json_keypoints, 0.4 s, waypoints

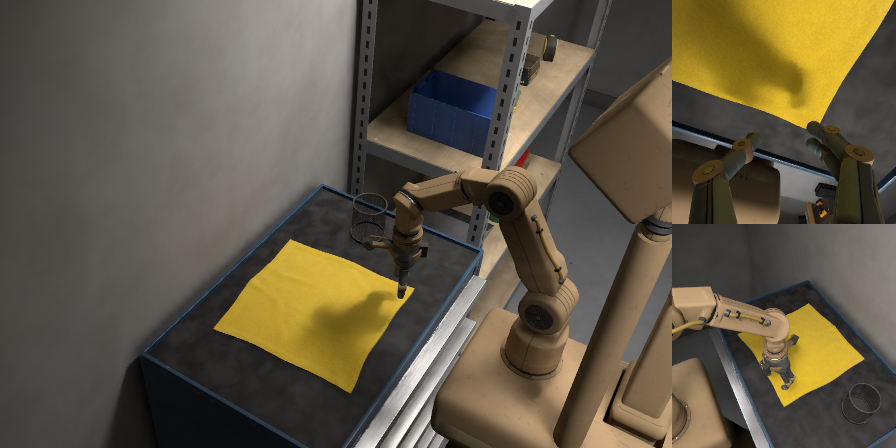R 362 -24 72, 0 -3 -100, 45 -89 2, 45, tips 0 -30 122, 10 29 123, -10 29 123. Camera -66 1009 1176, 38 -66 -65, -85 -53 4
{"arm": {"points": [361.6, -21.0, 192.2, 347.6, 5.0, 71.4, 376.7, -53.1, 73.0], "thumb": [0.0, -30.3, 122.2], "index": [9.7, 29.1, 123.3], "middle": [-9.7, 29.1, 123.3]}}

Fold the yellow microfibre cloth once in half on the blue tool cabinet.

{"arm": {"points": [374.9, -37.5, 166.2, 372.4, -9.1, 45.1, 378.6, -74.4, 47.4], "thumb": [0.0, -30.7, 122.2], "index": [9.7, 29.7, 123.3], "middle": [-9.7, 29.7, 123.3]}}
